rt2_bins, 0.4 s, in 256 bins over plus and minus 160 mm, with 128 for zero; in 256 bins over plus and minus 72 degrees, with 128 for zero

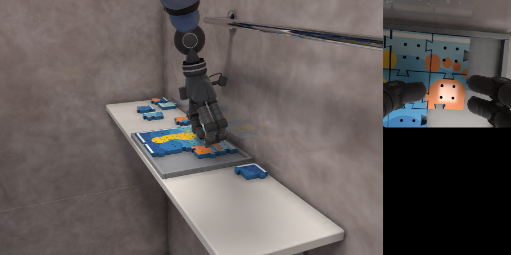R 789 -219 43, 16 -8 -98, 1 -100 8, 50, tips 0 -37 164, 15 34 162, -15 37 165. Base. Camera 393 -1073 403, 36 87 -33, 92 -38 0

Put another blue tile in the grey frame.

0 128 128 130 128 128 128 167 128 127 127 128 128 128 128 128 128 128 128 128
